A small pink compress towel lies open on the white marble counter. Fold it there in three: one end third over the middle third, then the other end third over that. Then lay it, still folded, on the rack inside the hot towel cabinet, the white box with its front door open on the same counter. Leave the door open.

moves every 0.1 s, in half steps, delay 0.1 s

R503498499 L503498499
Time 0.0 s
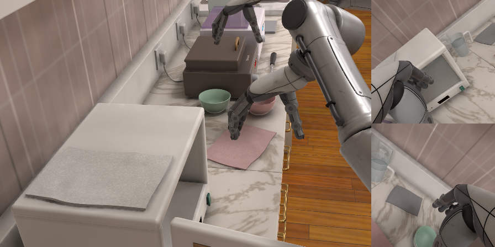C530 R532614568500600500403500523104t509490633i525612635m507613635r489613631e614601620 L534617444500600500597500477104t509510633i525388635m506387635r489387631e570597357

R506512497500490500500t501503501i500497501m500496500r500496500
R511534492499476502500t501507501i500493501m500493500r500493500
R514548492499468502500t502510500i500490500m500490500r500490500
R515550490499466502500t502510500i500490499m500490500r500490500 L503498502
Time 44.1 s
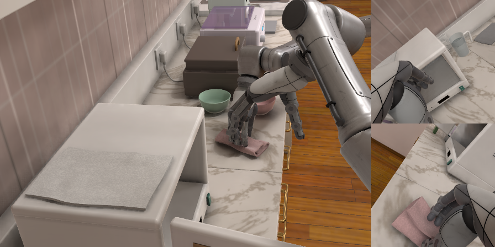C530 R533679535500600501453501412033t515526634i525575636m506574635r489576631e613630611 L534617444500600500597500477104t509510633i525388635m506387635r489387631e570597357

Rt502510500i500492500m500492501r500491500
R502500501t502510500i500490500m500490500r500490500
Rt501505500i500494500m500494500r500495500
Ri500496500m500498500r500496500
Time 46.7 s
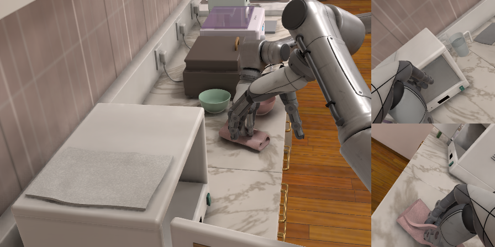C530 R537677543500600500457500409003t517541634i525560635m507561635r489556632e618628615 L534617444500600500597500477104t509510633i525388635m506387635r489387631e570597357

Rt500499500
hold
Ri500501500r500501500
Rt500498500i500504500m500503500r500505500
Rt499494500i500507500m500506500r500508499
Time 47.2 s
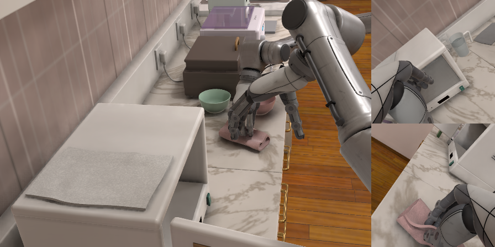C530 R537677543500600500457500410005t517540634i525560635m507561635r489556632e618628615 L534617444500600500597500477104t509510633i525388635m506387635r489387631e570597357

Rt499493500i500508500m500508500r500508499
Rr500509500
Rr500507501
hold
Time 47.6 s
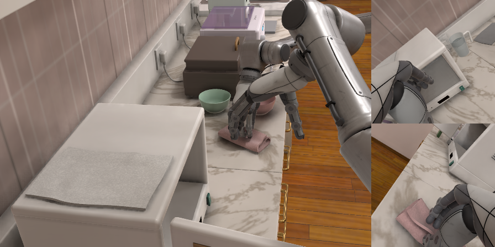C530 R537677543500600500457500410020t516533634i525569635m507569635r489567631e618628615 L534617444500600500597500477104t509510633i525388635m506387635r489387631e570597357

hold
hold
R502496497500490500500t500503500i500499500m500498500r500497500
R503494495500480500500t501505500i500496500m500496500r500494500
R501496494500476500500m500496500
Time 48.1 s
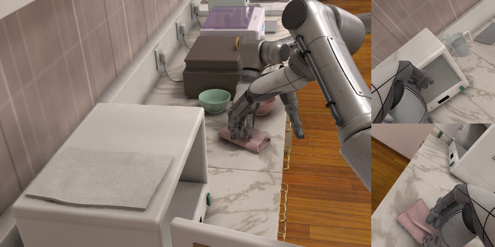C530 R537677542500600500460500408020t516533634i525569635m507569635r489569632e617627615 L534617444500600500597500477104t509510633i525388635m506387635r489387631e570597357

R501498494500478500500t501504500i500496500m500496500r500496500
Ri500496500m500496500
R503498499500496500500t500505499i499498500m500499500r500497500
Rt501516494i499492497m499496498r500496500
